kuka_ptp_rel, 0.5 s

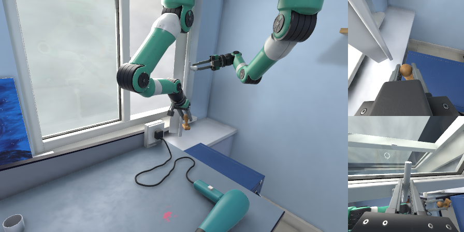R joints -21 42 69 -102 100 22, 326 173 437, -43 87 -26, 7 -25 -96, 17. L joints -17 -56 139 3 -46 6, 139 149 200, 57 -21 -79, -21 -97 11, 30. Torso joints 276. Base. Camera -799 -34 587, 90 24 -37, 29 -95 8

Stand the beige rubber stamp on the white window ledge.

R: PTP_REL {A1 0.00, A2 0.05, A3 0.00, A4 0.01, A5 0.01, A6 0.04}
R: GRIP(9.7)
L: PTP_REL {A1 18.53, A2 -1.86, A3 0.13, A4 3.59, A5 0.05, A6 -3.01}
L: GRIP(24.8)
